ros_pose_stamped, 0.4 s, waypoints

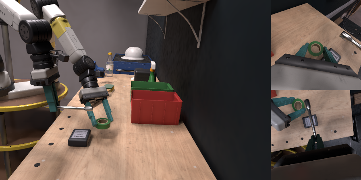R 685 -96 146, 12 12 -98, 71 -70 0, 10. L 761 61 72, 69 -14 -71, -20 -98 -1, 60. Camera 1336 -398 431, -64 71 -29, 73 68 7
right_pose: {position: {x: 0.6851, y: -0.0961, z: 0.1460}, orientation: {x: -0.920, y: -0.383, z: -0.080, w: 0.034}}
right_gripper: {position: 0.0103}
left_pose: {position: {x: 0.7610, y: 0.0610, z: 0.0723}, orientation: {x: 0.919, y: -0.093, z: 0.381, w: 0.035}}
left_gripper: {position: 0.0600}

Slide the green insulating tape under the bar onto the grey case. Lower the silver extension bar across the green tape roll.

right_pose: {position: {x: 0.6852, y: -0.0961, z: 0.1462}, orientation: {x: -0.920, y: -0.383, z: -0.081, w: 0.034}}
right_gripper: {position: 0.0000}
left_pose: {position: {x: 0.7448, y: 0.0212, z: 0.0732}, orientation: {x: 0.895, y: -0.229, z: 0.371, w: 0.093}}
left_gripper: {position: 0.0505}
